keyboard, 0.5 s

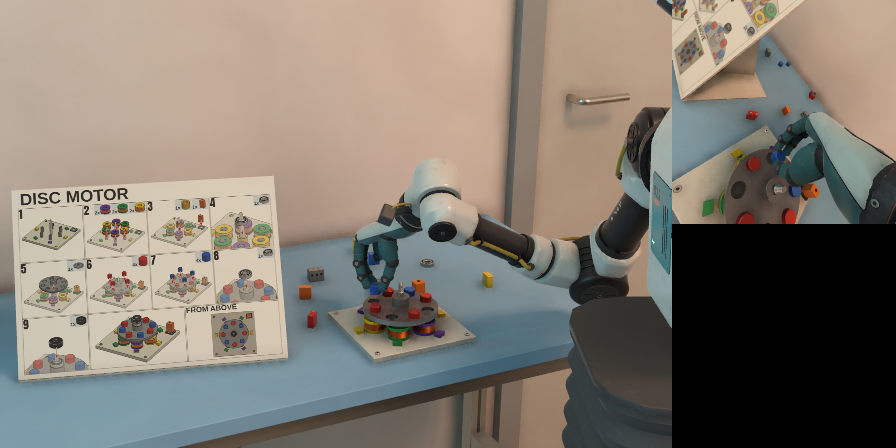R 63 700 1595, -2 100 2, -75 -3 66, 12, tips 14 32 124, 24 59 125, 6 60 125, -10 43 56, -22 42 51. Base. Camera 781, 0 35 94, 100 1 0

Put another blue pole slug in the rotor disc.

> a1 f8 x12
